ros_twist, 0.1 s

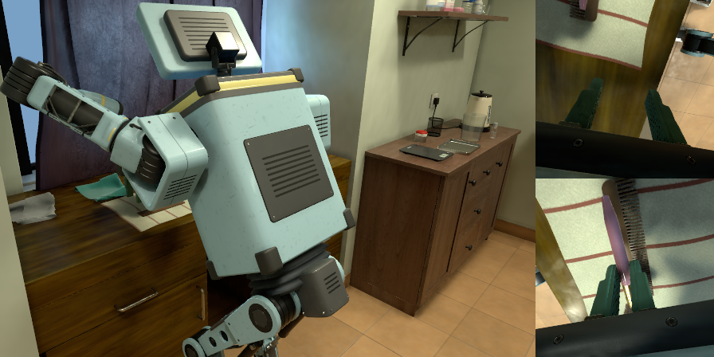R 438 9 822, 0 0 -100, 100 0 0, 13. L 373 154 874, 1 1 -100, -100 2 -1, 50. Base. Camera -731 746 1399, 63 -69 -36, -73 -69 4

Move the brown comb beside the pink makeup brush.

right_twist: {linear: {x: -0.002, y: 0.013, z: -0.065}, angular: {x: 0.00, y: 0.00, z: 0.00}}
right_gripper: {position: 0.009}
left_twist: {linear: {x: 0.000, y: 0.000, z: 0.000}, angular: {x: 0.00, y: 0.00, z: 0.00}}
left_gripper: {position: 0.050}
cmd_vel: {linear: {x: 0.000, y: 0.000}, angular: {z: 0.00}}
